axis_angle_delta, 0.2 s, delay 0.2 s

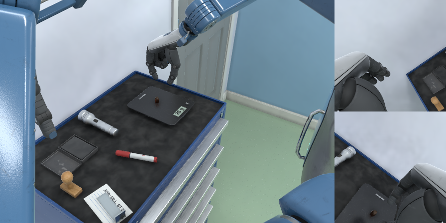R 691 -135 1102, 1 1 -100, 100 3 1, 23, tips 21 36 177, 21 98 178, 9 62 105, -14 57 94, -30 55 84. L 654 397 1319, 0 0 -100, -100 0 0, 136, tips 21 15 175, 30 -148 177, 6 -149 178, -18 -150 173, -40 -147 146. Camera 202 588 1651, 42 -65 -63, -84 -54 0

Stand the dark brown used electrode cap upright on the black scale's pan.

right position: -1.1 0.0 1.7; rotation: -0.33 0.92 0.23 0.6; thumb: 0.0 0.0 0.0; index: 0.0 0.0 0.0; middle: 0.0 0.0 0.0; ring: 0.0 -0.1 0.0; little: 0.0 0.0 0.0
left position: 0.1 0.0 0.0
